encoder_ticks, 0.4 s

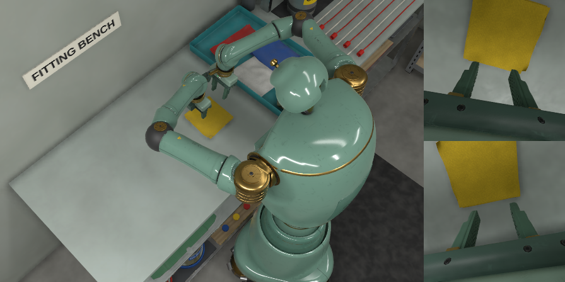R joints 97 29 -102 96 109 -81 1, 542 -94 862, 4 14 -99, 100 -1 3, 50. L joints 99 18 -105 90 110 -80 5, 539 31 861, 4 -11 -99, -100 1 -4, 49. Torso joints 287. Base. Camera -161 704 2330, 34 -36 -87, -72 -69 1
3148,2383,892,3139,3286,1127,2056,50,3172,2250,857,3072,3301,1134,2104,49,287,0,0,2048

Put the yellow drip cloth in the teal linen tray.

3139,2369,896,3104,3294,1125,2032,53,3164,2242,861,3040,3308,1133,2084,49,287,0,0,2048
